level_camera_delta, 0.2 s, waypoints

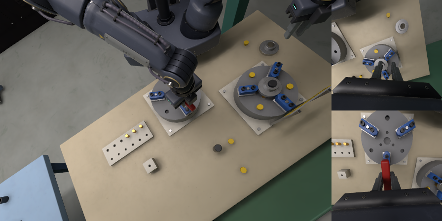R -29 538 199, 0 100 1, 78 0 63, 20. L 327 471 383, -1 100 0, 99 1 13, 24. Base. Camera 763, -18 94 29, 98 19 0

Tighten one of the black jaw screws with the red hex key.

R501501501500527500480 L500500500500500500501 B500500500
